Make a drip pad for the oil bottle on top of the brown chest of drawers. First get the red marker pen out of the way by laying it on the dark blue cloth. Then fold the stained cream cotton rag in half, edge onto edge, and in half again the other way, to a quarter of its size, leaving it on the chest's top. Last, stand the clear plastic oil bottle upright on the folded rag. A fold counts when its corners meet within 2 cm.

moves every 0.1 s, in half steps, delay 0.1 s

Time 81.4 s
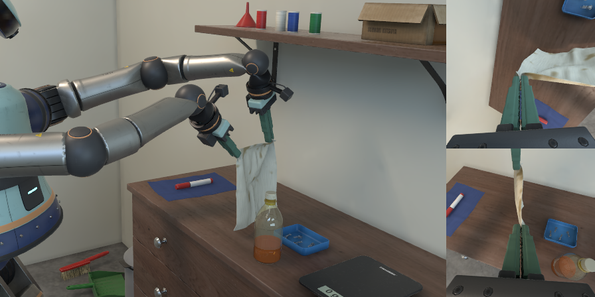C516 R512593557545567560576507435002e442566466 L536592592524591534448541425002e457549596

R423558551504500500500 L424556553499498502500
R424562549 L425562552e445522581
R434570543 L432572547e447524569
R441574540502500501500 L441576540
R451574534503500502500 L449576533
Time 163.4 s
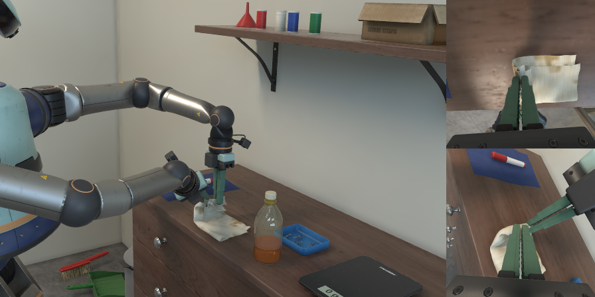C516 R494629576526555580586450506003e438592470 L503635582500600500559500419003e443567622

hold
hold
R512502484501500503500 L510500487
R524506470500498504500 L518500476
R531510462 L524502470
R527514465500496504500 L523504472
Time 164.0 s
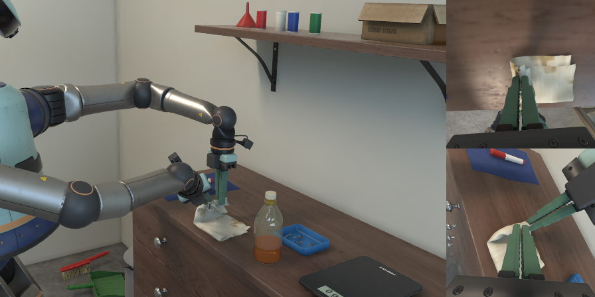C516 R497630572524555580587452507003e438593468 L506635578500600500559500419003e447567618

R528518463 L521508471
R527520465500498504500 L521512471
R526524466498498503500 L522514473
R525526468498498503500 L520516477
R524526470500498504500 L518520480
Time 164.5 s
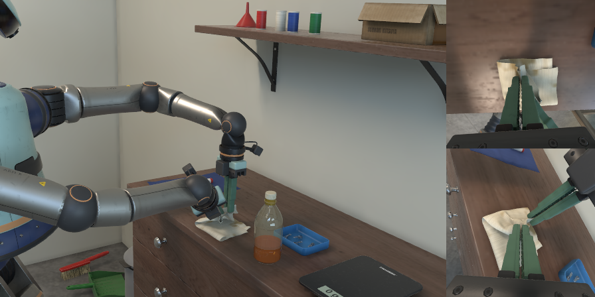C516 R504635563521556580589455509003e437594469 L511637571499600500559500419003e452568611

R521522475501498503500 L514518483501498498500
R511514485 L509510492
hold
hold
hold
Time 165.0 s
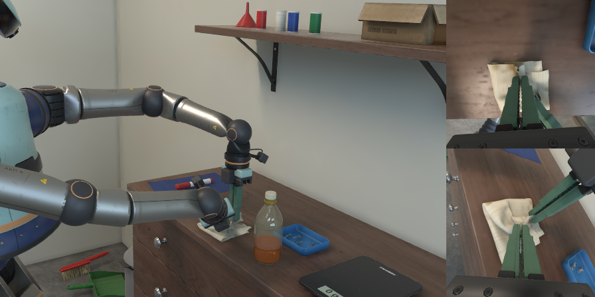C516 R507640558518556581589456510003e436593474 L514640567500600499560499420003e455570607

R502496485501506503519 L500498504
R500492472502512505500 L500496504
R498490467506518510500 L499494502
R499486474508524514500 L499492502
R504486477508526514500 L499494502
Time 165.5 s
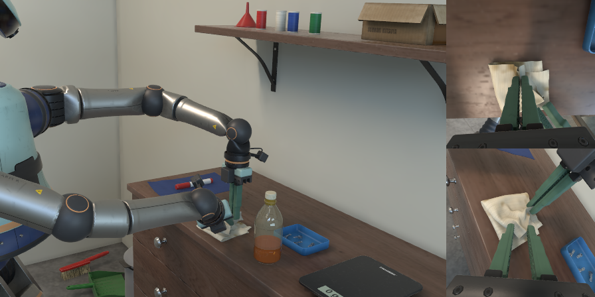C516 R508638553524555580592461499022e437596463 L514640567500600500560500420003e455570607

R506488481508526514500 L500494500
R507492483510526515500 L500494500
R510492487510526515500
R511492488508526514500 L500496500
R514492487508526514500 L502496501
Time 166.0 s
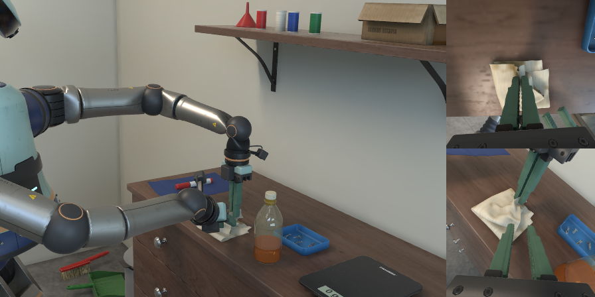C516 R510635548536553577593475473022e437597453 L514638568500600500560500420003e455569607

R514494487508524514500 L502496501
R512496491507520511500 L500496500
R506498494503512506500
hold
R500500500500502500500
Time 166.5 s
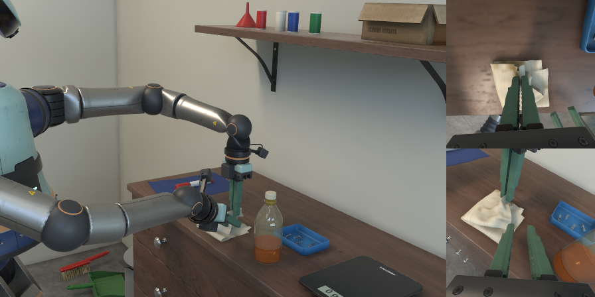C516 R513634546544553573589485457022e438594449 L514637568500600500560500420003e455569607

hold
hold
hold
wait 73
R509506508501508498478 L500500500489500491500
R520510518502518497500 L500500500479500484500
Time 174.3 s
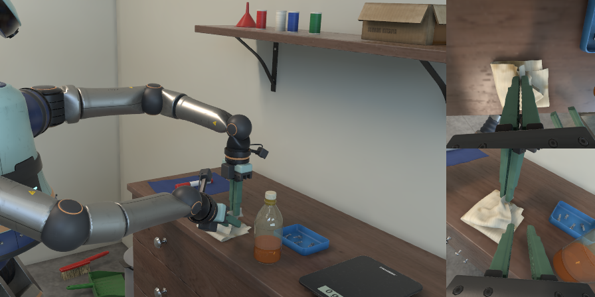C516 R513634546545552572588485455021e438594449 L514637568501600499560498420003e454569607

R520510525505522496500 L500498504474500481500
R520512525505522496500 L501498503472500480500
R519514522503520495500 L500496500472500480500
R516512521503516495500 L500498500475498484500
R512514516502510497500 L500498500480498486500
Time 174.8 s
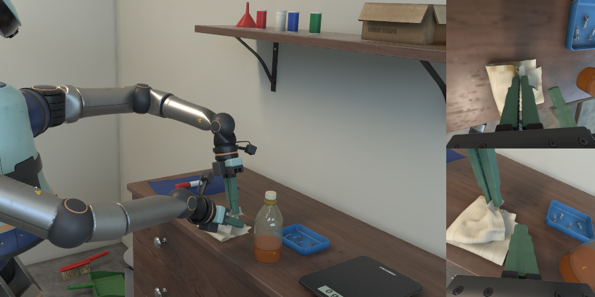C516 R518637552560548564578484439000e437597458 L514637568519595475556469424003e444571621

R510514515501506498500 L500498500485500487500
R508514514 L502498501485500487500
R506516510500502500500 L502500501484500488500
R503516506500502500500 L500502500484500491500
R503514502 L500500500489500491500
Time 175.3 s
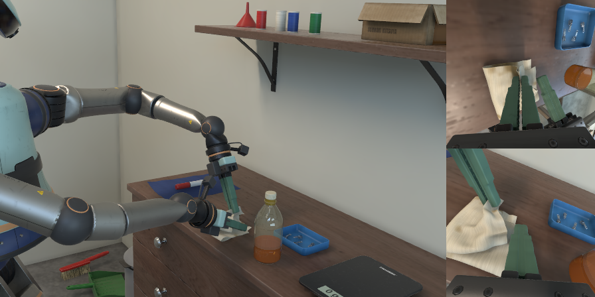C516 R520642556563547561575483435000e435600467 L514637568530586459552450431003e435573629

hold
R500502500 L500498500498500499500
hold
hold
hold
hold
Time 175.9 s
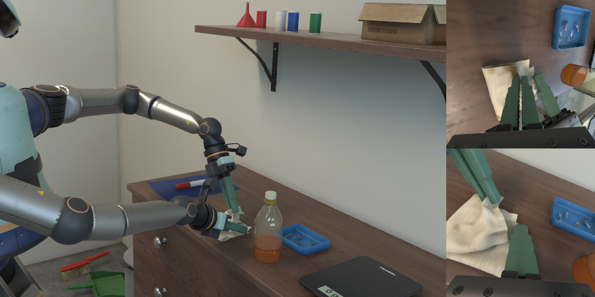C516 R521643556564547561574483435000e435600468 L514637568531585457551447432003e434574629

hold
R500500500
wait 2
R499502502
R498504503
R499506502
hold
R498504499
hold
